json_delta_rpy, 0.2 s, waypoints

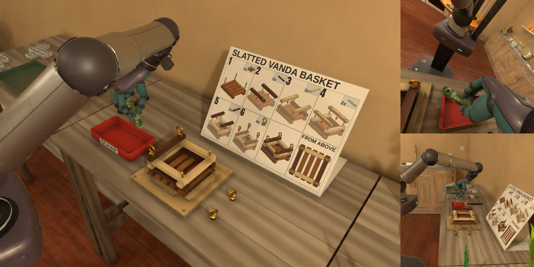R 483 131 153, 0 0 -100, -97 23 0, 13, tips 15 33 124, 24 61 125, 6 61 125, -10 42 56, -22 41 51. Base. Camera 189 -617 672, 46 65 -61, 81 -58 -1

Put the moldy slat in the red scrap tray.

{"arm": {"position": {"x": -16.8, "y": 56.8, "z": -34.7}, "rotation": {"roll": 0.0, "pitch": 0.1, "yaw": 18.5}, "grip": 0.00, "thumb": {"thumb_x": 1.5, "thumb_y": 16.6, "thumb_z": -5.7}, "index": {"index_x": -1.4, "index_y": -9.2, "index_z": -2.8}, "middle": {"middle_x": -0.6, "middle_y": -7.7, "middle_z": -2.7}, "ring": {"ring_x": -0.1, "ring_y": -0.1, "ring_z": 0.1}, "little": {"little_x": 0.4, "little_y": 0.0, "little_z": 0.0}}, "base": {"forward": -0.1, "left": 0.0, "turn_left": 0.0}}
